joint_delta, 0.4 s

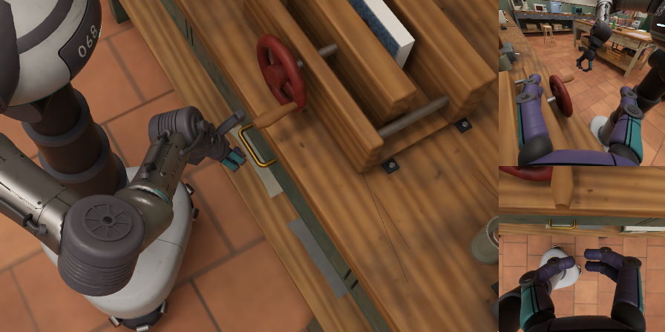R joints 92 27 61 117 -131 -47 148, 320 -12 90, 34 36 -87, 77 -64 4, 9, tips 0 -12 83, 8 8 84, -8 8 84. L joints 133 33 -30 99 -125 95 110, 285 247 237, 15 -97 -20, -99 -15 0, 83, tips 0 50 96, 8 -49 97, -8 -49 97. Torso joints 422. Camera 433 -424 999, -8 40 -92, 97 25 2

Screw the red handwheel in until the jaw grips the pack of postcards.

R446344505329595462506492t500504500i500500501m500500501 L500500500501500500500500
